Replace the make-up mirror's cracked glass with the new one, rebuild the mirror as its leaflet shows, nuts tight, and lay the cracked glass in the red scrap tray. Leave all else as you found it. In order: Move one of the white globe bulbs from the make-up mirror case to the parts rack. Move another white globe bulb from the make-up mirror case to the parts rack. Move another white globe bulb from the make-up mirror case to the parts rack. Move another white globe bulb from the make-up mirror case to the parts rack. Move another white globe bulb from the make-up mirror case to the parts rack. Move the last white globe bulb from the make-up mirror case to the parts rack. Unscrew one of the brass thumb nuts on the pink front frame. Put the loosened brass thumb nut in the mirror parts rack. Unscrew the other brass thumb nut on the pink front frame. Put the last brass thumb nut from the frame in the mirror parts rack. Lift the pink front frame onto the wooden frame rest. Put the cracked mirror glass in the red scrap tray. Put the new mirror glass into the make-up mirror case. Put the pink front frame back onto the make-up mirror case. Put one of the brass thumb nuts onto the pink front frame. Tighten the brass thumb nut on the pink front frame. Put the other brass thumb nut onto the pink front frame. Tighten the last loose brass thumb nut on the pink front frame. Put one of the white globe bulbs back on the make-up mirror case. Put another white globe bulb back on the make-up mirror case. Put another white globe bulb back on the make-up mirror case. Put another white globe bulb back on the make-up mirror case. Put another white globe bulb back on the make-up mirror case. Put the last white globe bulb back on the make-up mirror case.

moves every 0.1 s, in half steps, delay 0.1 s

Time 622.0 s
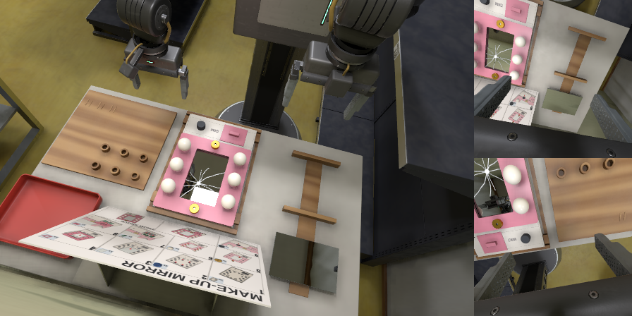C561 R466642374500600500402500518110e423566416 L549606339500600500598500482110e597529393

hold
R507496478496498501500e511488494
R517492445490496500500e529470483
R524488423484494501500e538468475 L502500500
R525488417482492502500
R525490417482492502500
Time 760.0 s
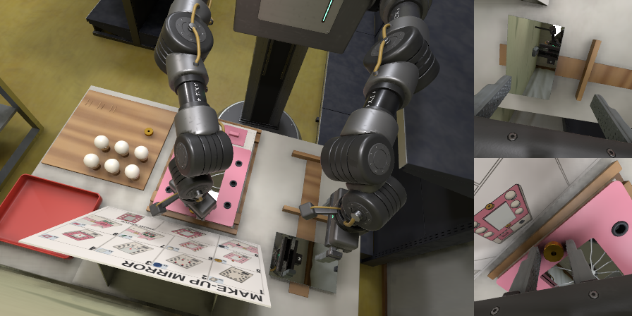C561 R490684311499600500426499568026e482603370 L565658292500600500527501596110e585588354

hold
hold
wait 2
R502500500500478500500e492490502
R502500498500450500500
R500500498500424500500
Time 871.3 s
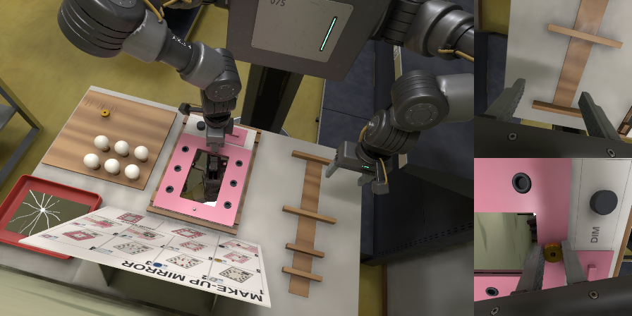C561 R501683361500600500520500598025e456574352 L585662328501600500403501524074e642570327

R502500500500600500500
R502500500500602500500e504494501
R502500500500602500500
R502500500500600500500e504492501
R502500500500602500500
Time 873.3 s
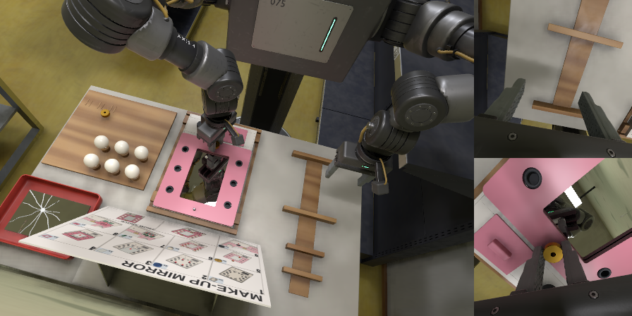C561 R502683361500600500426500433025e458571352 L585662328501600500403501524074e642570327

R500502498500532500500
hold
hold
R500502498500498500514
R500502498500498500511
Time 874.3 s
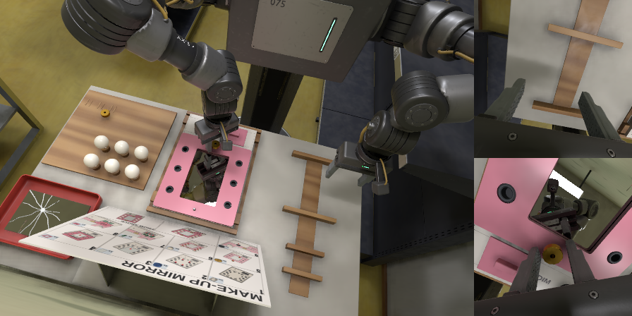C561 R502684361500600500414500449036e458572352 L585662328501600500403501524074e642570327

hold
R500500502500478500500
R500500502500452500500e504498499
R500500500500424500500
R500500500500402500500
R500500502500394500500e496504499
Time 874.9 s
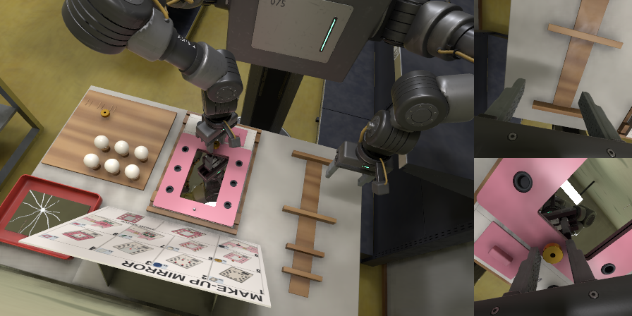C561 R502684361500600500443500418036e458572351 L585662328501600500403501524074e642570327

R500498500500392500500
R500498500500390500500
R500500500500390500500e496504501
R500500500500392500500
R500500500500392500500
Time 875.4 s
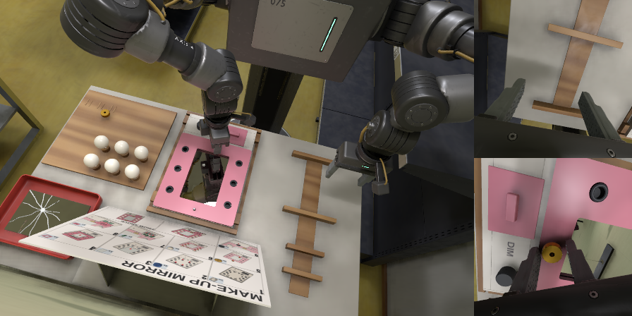C561 R502684361500600500541500409036e457573351 L585662328501600500403501524074e642570327

R500500500500392498500e494504499
R498500500500392498500
R498500500498392500500
R500502502498392500500e500506500
R500500502500392500500
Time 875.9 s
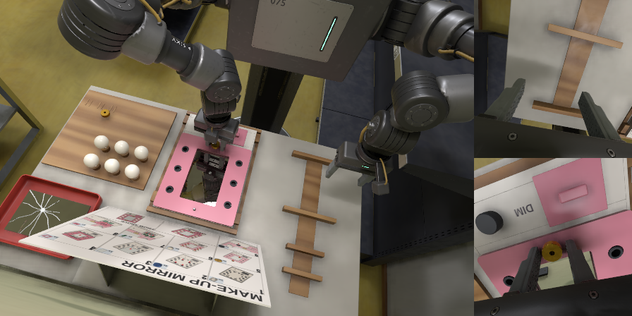C561 R502684361500600500599500487036e456575351 L585662328501600500403501524074e642570327

R500498500500394500500
R500500500500392500500e498502498
R498502500500392500500
R500500500500392500500
R502500500500390500500e500504498
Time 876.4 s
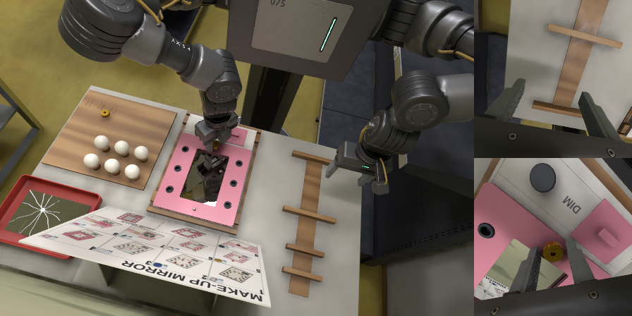C561 R502684361500600501563499577036e454576351 L585662328501600500403501524074e642570327

R500500500500390500500
R500498502500392500500
R500500502500394500500e500502500
R500500500500392500500
R500500500500390500500
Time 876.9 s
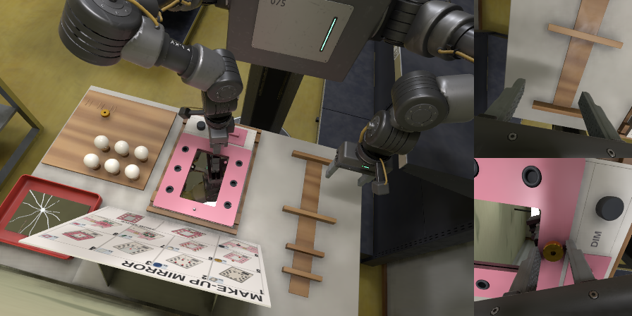C561 R502684361500600500467500594036e454577351 L585662328501600500403501524074e642570327

R500500500500392500500e498504498
R500500500500390500500
R500498500500396500500
R500500500500414500500e500502500
R500500500500436500500
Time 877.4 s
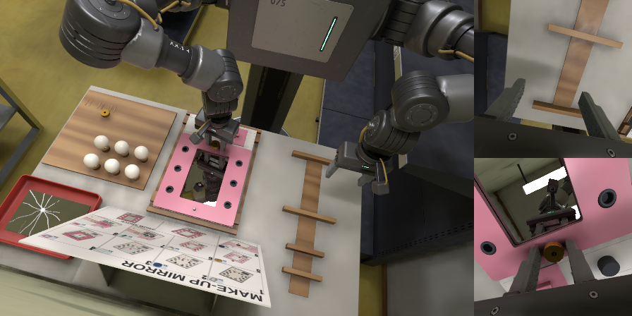C561 R502684361500600500403500524036e454579351 L585662328501600500403501524074e642570327

R500500500500466500500
hold
hold
R500500500500502500464
hold
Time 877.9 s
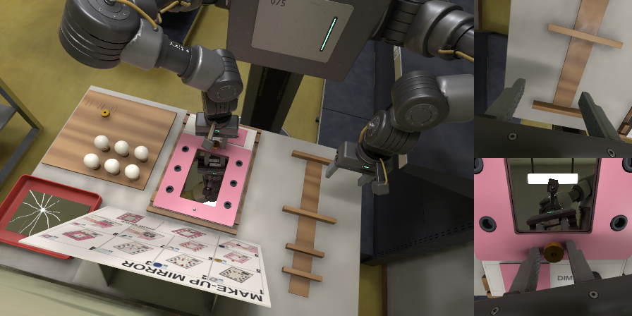C561 R502684361500600500400500502036e453579351 L585662328501600500403501524074e642570327

hold
hold
hold
hold
R502500502500522500500
R502500502500548500500
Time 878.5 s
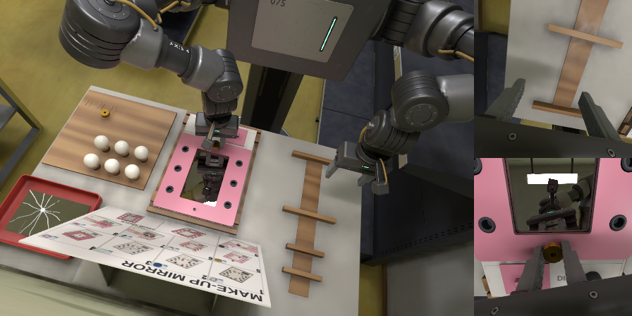C561 R502684361499600500400500505025e454579351 L585662328501600500403501524074e642570327

R502500502500576500500
R502500502500598500500e504492501
R502500502500608500500
R502500502500610500500
R502500500500610500500e504494499
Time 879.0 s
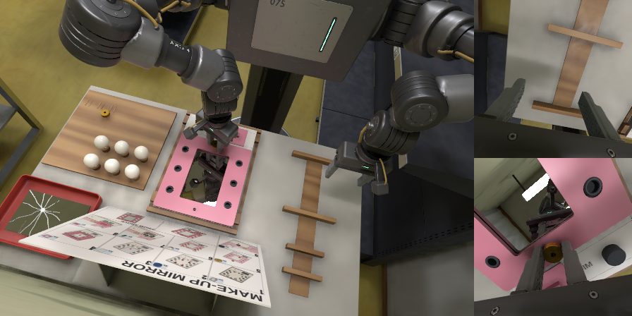C561 R502684361499600500435499576025e454578351 L585662328501600500403501524074e642570327

R502500500500608500500
R502500500500612500500
R502500500500610500500e504494501
R504500499500610500500
R504500499500610500500
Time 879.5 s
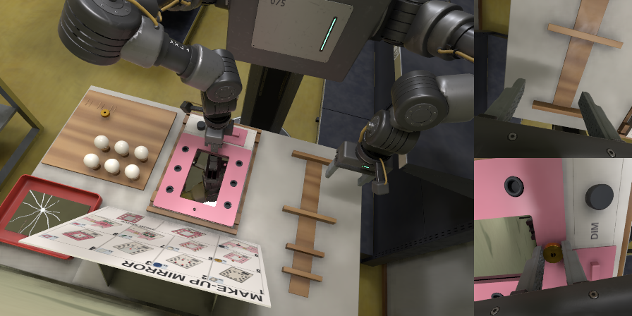C561 R502684361500600501531499595025e455576351 L585662328501600500403501524074e642570327

R504500499500610500500e504494501
R504500499500610500500
R504500499500612500500e506492499
R502500498500608500500
R502500498500610500500
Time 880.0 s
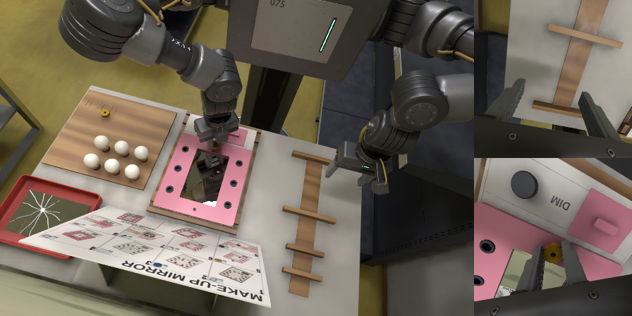C561 R502684361500600501597500523025e455575351 L585662328501600500403501524074e642570327

R502500498500610500500e506492501
R502500498500610500500
R502500498500610500500
R502500498500610500500e506494501
R499500496500610500500
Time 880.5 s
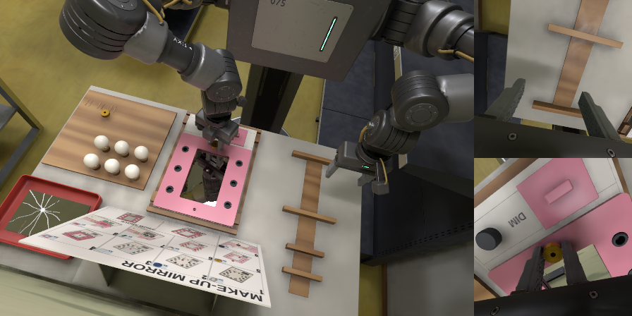C561 R502684361501600500571500429025e457574351 L585662328501600500403501524074e642570327

R500500498500610500500
R500500498500610500500e508494500
R500500498500610500500
R500500498500610500500
R500500498500608500500e506494501
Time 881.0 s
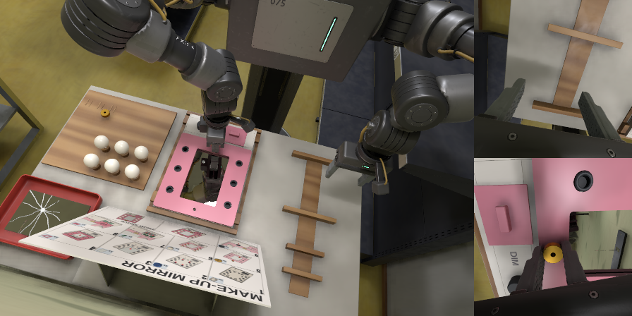C561 R502684361500600499476500403025e458573351 L585662328501600500403501524074e642570327

R498500500500604500500
R498500500500586500500
R498500500500560500500
R498500500500534500500
hold
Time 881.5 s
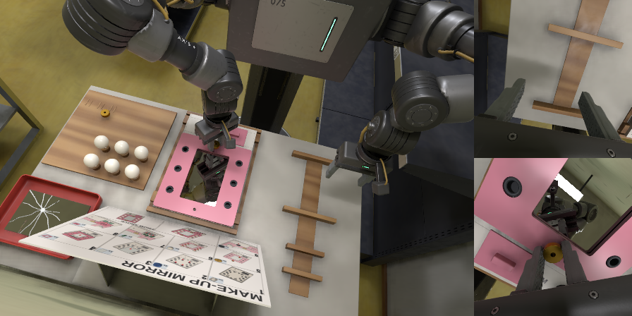C561 R502684361500600499415500447025e459572351 L585662328501600500403501524074e642570327

hold
hold
R500500500500500500515
R498500500500500500511
hold
hold
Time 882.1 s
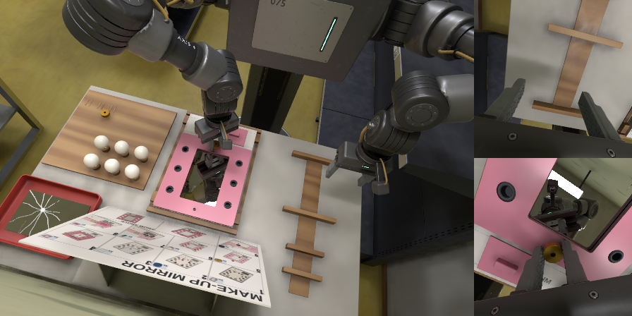C561 R502684361500600499414500450036e458572351 L585662328501600500403501524074e642570327

hold
hold
R502500500500476500500
R502500500500450500500e504498499
R500500500500424500500
R500500500500402500500
